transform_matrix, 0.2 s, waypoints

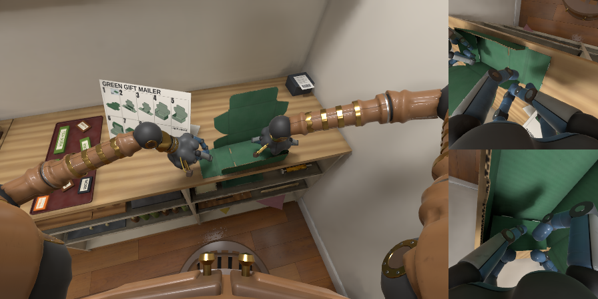R 632 -220 54, 39 -14 -91, 91 -7 40, 17, tips 0 -2 179, 35 0 133, 0 34 132, -34 0 132. L 513 97 112, 21 -50 -84, -90 23 -36, 0, tips 0 -23 164, 23 -4 181, -1 -28 183, -24 -3 181. Base. Head 1 57. Camera 106 2 823, 54 1 -84, 2 -100 0
right matrix: 0.125 0.913 0.387 0.632 0.987 -0.074 -0.144 -0.220 -0.103 0.400 -0.911 0.054; gripper: 0.017; thumb: 0.000 -0.002 0.179; index: 0.035 0.000 0.133; middle: 0.000 0.034 0.132; ring: -0.034 0.000 0.132
left matrix: -0.374 -0.903 0.211 0.513 -0.837 0.231 -0.497 0.097 0.400 -0.362 -0.842 0.112; gripper: 0.000; thumb: 0.000 -0.023 0.164; index: 0.023 -0.004 0.181; middle: -0.001 -0.028 0.183; ring: -0.024 -0.003 0.181
base: 0.000 0.000 0.000
head: 0.020 0.999

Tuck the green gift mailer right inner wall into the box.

right matrix: 0.126 0.913 0.389 0.632 0.987 -0.075 -0.143 -0.220 -0.101 0.401 -0.910 0.053; gripper: 0.015; thumb: 0.000 -0.001 0.179; index: 0.035 -0.001 0.132
left gripper: 0.007; thumb: 0.000 -0.002 0.177; index: 0.030 0.000 0.133; middle: 0.000 -0.033 0.133; ring: -0.032 0.000 0.137
